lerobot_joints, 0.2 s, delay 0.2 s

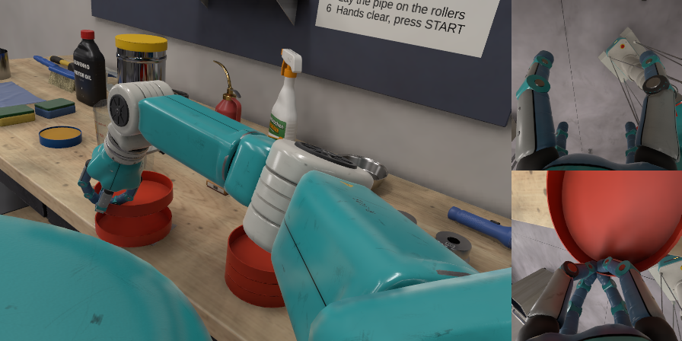R joints 75 20 -57 53 72 -63 -140, 651 -39 982, 34 36 -87, -94 3 -35, 1, tips 0 -6 122, 8 0 122, 0 8 122, -8 0 121. L joints 94 44 -61 107 -76 101 -5, 385 99 1152, 0 0 -100, 0 -100 0, 126, tips 0 73 123, 73 0 123, 0 -73 123, -73 0 123. Torso joints 504. Camera 23 -197 1348, 90 -13 -42, -9 -99 11
{"right_j1.pos": 74.9, "right_j2.pos": 20.4, "right_j3.pos": -57.4, "right_j4.pos": 52.6, "right_j5.pos": 72.4, "right_j6.pos": -62.8, "right_j7.pos": -139.9, "right_grip.pos": 0, "right_thumb_x.pos": 0.0, "right_thumb_y.pos": -6.0, "right_thumb_z.pos": 122.4, "right_index_x.pos": 7.7, "right_index_y.pos": 0.0, "right_index_z.pos": 122.2, "right_middle_x.pos": 0.0, "right_middle_y.pos": 8.0, "right_middle_z.pos": 122.3, "right_ring_x.pos": -7.8, "right_ring_y.pos": 0.0, "right_ring_z.pos": 121.3, "left_j1.pos": 93.8, "left_j2.pos": 43.6, "left_j3.pos": -61.1, "left_j4.pos": 106.9, "left_j5.pos": -75.6, "left_j6.pos": 100.8, "left_j7.pos": -4.8, "left_grip.pos": 100, "left_thumb_x.pos": 0.0, "left_thumb_y.pos": 72.7, "left_thumb_z.pos": 123.1, "left_index_x.pos": 72.8, "left_index_y.pos": 0.0, "left_index_z.pos": 123.1, "left_middle_x.pos": 0.0, "left_middle_y.pos": -72.8, "left_middle_z.pos": 123.1, "left_ring_x.pos": -72.8, "left_ring_y.pos": 0.0, "left_ring_z.pos": 123.1, "t1.pos": 504.2}

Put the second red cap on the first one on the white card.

{"right_j1.pos": 73.3, "right_j2.pos": 20.3, "right_j3.pos": -56.8, "right_j4.pos": 52.3, "right_j5.pos": 72.7, "right_j6.pos": -60.9, "right_j7.pos": -140.9, "right_grip.pos": 0, "right_thumb_x.pos": 1.0, "right_thumb_y.pos": 13.0, "right_thumb_z.pos": 108.4, "right_index_x.pos": -19.2, "right_index_y.pos": 0.0, "right_index_z.pos": 100.3, "right_middle_x.pos": 2.0, "right_middle_y.pos": -20.1, "right_middle_z.pos": 99.3, "right_ring_x.pos": 18.7, "right_ring_y.pos": 0.0, "right_ring_z.pos": 101.0, "left_j1.pos": 93.8, "left_j2.pos": 43.6, "left_j3.pos": -61.1, "left_j4.pos": 106.9, "left_j5.pos": -75.6, "left_j6.pos": 100.8, "left_j7.pos": -4.8, "left_grip.pos": 100, "left_thumb_x.pos": 0.0, "left_thumb_y.pos": 72.7, "left_thumb_z.pos": 123.1, "left_index_x.pos": 72.8, "left_index_y.pos": 0.0, "left_index_z.pos": 123.1, "left_middle_x.pos": 0.0, "left_middle_y.pos": -72.8, "left_middle_z.pos": 123.1, "left_ring_x.pos": -72.8, "left_ring_y.pos": 0.0, "left_ring_z.pos": 123.1, "t1.pos": 504.2}
